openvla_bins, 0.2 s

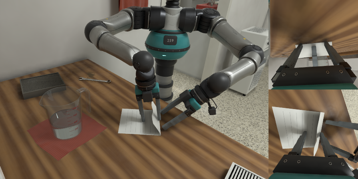R 63 105 754, 15 85 50, 99 -11 -11, 48. L 115 109 755, -73 58 37, -4 50 -86, 80. Camera 1390, 3 -86 -51

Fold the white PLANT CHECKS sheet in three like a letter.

127 130 129 127 126 131 154 128 128 128 128 128 128 255
